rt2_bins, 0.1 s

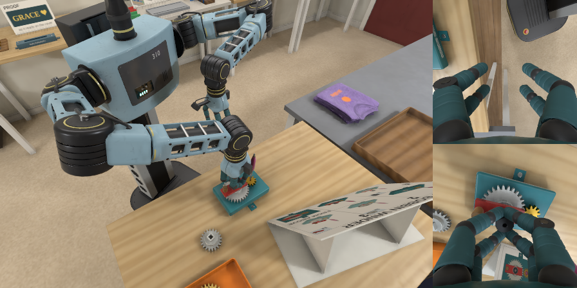R 495 -65 920, 3 7 -100, 14 99 7, 0, tips 19 -7 131, 19 5 130, -19 7 131, -19 -5 130. L 319 85 955, 0 0 -100, -92 39 0, 46, tips 19 31 131, 19 -31 131, -19 -31 131, -19 31 131. Base. Camera 677 -405 1531, -39 53 -75, 82 57 -3

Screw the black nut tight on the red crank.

0 128 128 128 126 125 173 233 128 126 128 128 130 128 128 130 128 128 126 128 128 128 128 128 128 128 149 128 128 128 128 128 128 128 128 128 128 128 128 128 128 128
